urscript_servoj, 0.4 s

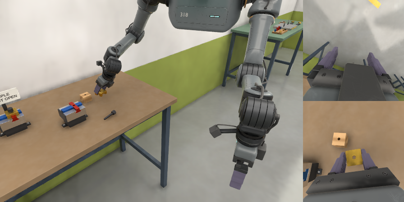R joints -37 29 15 119 -35 -94 -43, 210 -505 75, -10 -58 -81, -99 17 0, 48. L joints 30 0 1 75 -2 -105 87, 593 243 146, 0 0 -100, 100 -8 0, 94. Torso joints 578. Base. Camera 1064 158 644, -79 -32 -53, -37 93 -1
servoj([-0.6453, 0.5134, 0.2680, 2.0831, -0.6140, -1.6422, -0.7426]) # right
rq_move(125) # right
servoj([0.5223, -0.0074, 0.0111, 1.3055, -0.0405, -1.8272, 1.5195]) # left
rq_move(0) # left
set_torso([0.578])
set_base([0.000, 0.000, 0.0000])

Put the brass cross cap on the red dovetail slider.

servoj([-0.6080, 0.3868, 0.4329, 2.2420, -0.6804, -1.6940, -1.0409]) # right
rq_move(153) # right
servoj([0.5216, -0.0081, 0.0097, 1.3056, -0.0401, -1.8267, 1.5206]) # left
